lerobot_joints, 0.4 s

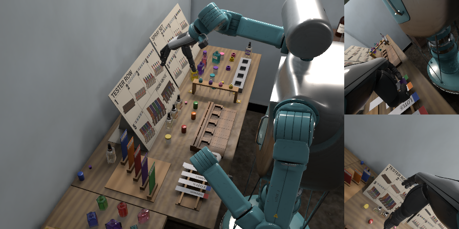R joints 101 6 -62 98 56 -115 76, 482 14 379, 0 0 -100, 100 0 0, 96, tips 15 -12 123, 21 106 124, 4 106 125. L joints -3 36 -3 135 69 -93 -52, 278 201 64, 0 1 -100, -3 100 1, 5, tips 17 -32 106, 18 -61 107, 7 -42 74. Torso joints 294. Base. Camera 148 934 1030, 27 -69 -67, -93 -36 0
{"right_j1.pos": 100.7, "right_j2.pos": 5.9, "right_j3.pos": -61.6, "right_j4.pos": 98.3, "right_j5.pos": 56.4, "right_j6.pos": -114.8, "right_j7.pos": 76.0, "right_grip.pos": 100, "right_thumb_x.pos": 15.0, "right_thumb_y.pos": -11.9, "right_thumb_z.pos": 123.1, "right_index_x.pos": 21.2, "right_index_y.pos": 105.6, "right_index_z.pos": 124.3, "right_middle_x.pos": 4.0, "right_middle_y.pos": 106.1, "right_middle_z.pos": 125.3, "left_j1.pos": -3.0, "left_j2.pos": 35.6, "left_j3.pos": -2.6, "left_j4.pos": 134.9, "left_j5.pos": 69.1, "left_j6.pos": -93.2, "left_j7.pos": -51.8, "left_grip.pos": 5, "left_thumb_x.pos": 17.4, "left_thumb_y.pos": -31.7, "left_thumb_z.pos": 106.2, "left_index_x.pos": 18.0, "left_index_y.pos": -61.0, "left_index_z.pos": 107.2, "left_middle_x.pos": 6.6, "left_middle_y.pos": -41.6, "left_middle_z.pos": 73.8, "t1.pos": 293.6, "forward.pos": 0.0, "left.pos": 0.0, "turn_left.pos": 0.0}

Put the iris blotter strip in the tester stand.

{"right_j1.pos": 100.6, "right_j2.pos": 6.0, "right_j3.pos": -61.6, "right_j4.pos": 98.4, "right_j5.pos": 56.4, "right_j6.pos": -114.8, "right_j7.pos": 76.0, "right_grip.pos": 100, "right_thumb_x.pos": 15.0, "right_thumb_y.pos": -11.9, "right_thumb_z.pos": 123.1, "right_index_x.pos": 21.2, "right_index_y.pos": 105.6, "right_index_z.pos": 124.3, "right_middle_x.pos": 4.0, "right_middle_y.pos": 106.1, "right_middle_z.pos": 125.3, "left_j1.pos": 5.6, "left_j2.pos": 23.6, "left_j3.pos": -22.8, "left_j4.pos": 137.8, "left_j5.pos": 52.0, "left_j6.pos": -96.0, "left_j7.pos": -38.8, "left_grip.pos": 5, "left_thumb_x.pos": 17.5, "left_thumb_y.pos": -31.2, "left_thumb_z.pos": 106.2, "left_index_x.pos": 17.7, "left_index_y.pos": -61.0, "left_index_z.pos": 107.7, "left_middle_x.pos": 6.4, "left_middle_y.pos": -42.3, "left_middle_z.pos": 73.5, "t1.pos": 294.2, "forward.pos": 0.0, "left.pos": 0.0, "turn_left.pos": 0.0}
